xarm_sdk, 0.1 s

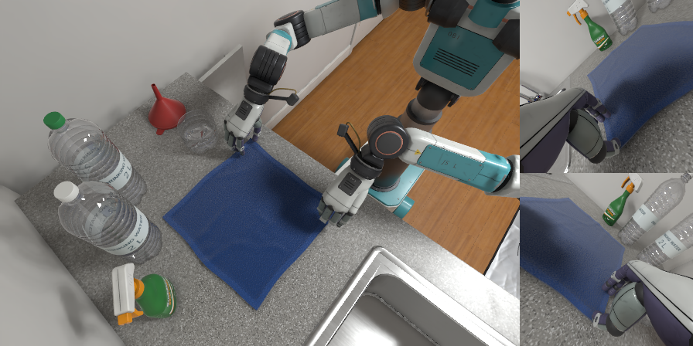R 623 -297 940, 0 0 -100, 100 -3 0, 39, tips 15 20 122, 21 75 123, 4 75 123, -12 76 120, -27 76 107. L 625 -19 939, 0 0 -100, -100 3 0, 40, tips 15 -20 122, 21 -75 123, 4 -75 123, -12 -76 120, -28 -76 107. Camera 922 50 1617, -33 -34 -88, -66 75 -4
right.set_servo_cartesian([623.0, -297.2, 939.7, -179.9, -0.2, 88.5])
right.set_gripper_position(360)
right.move_thumb(15.3, 20.2, 121.9)
right.move_index(21.2, 74.6, 123.0)
right.move_middle(4.0, 74.6, 123.0)
right.move_ring(-12.4, 75.8, 119.8)
right.move_little(-26.9, 75.9, 107.0)
left.set_servo_cartesian([625.5, -19.4, 939.4, -179.9, 0.2, -91.5])
left.set_gripper_position(363)
left.move_thumb(15.0, -20.1, 122.0)
left.move_index(21.1, -74.6, 122.9)
left.move_middle(4.1, -74.9, 122.6)
left.move_ring(-12.4, -76.2, 119.7)
left.move_little(-27.6, -75.5, 107.1)

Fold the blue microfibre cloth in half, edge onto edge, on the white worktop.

right.set_servo_cartesian([623.5, -297.3, 930.0, -179.9, -0.2, 88.5])
right.set_gripper_position(361)
right.move_thumb(15.2, 20.3, 121.9)
right.move_index(21.1, 74.8, 123.0)
right.move_middle(4.1, 74.8, 123.0)
right.move_ring(-12.4, 75.6, 119.8)
right.move_little(-26.7, 75.7, 107.0)
left.set_servo_cartesian([624.9, -19.7, 931.8, -180.0, 0.2, -91.5])
left.set_gripper_position(362)
left.move_thumb(15.4, -20.3, 121.9)
left.move_index(21.1, -74.9, 123.0)
left.move_middle(4.1, -74.5, 123.0)
left.move_ring(-12.4, -76.0, 119.7)
left.move_little(-27.6, -76.4, 107.0)
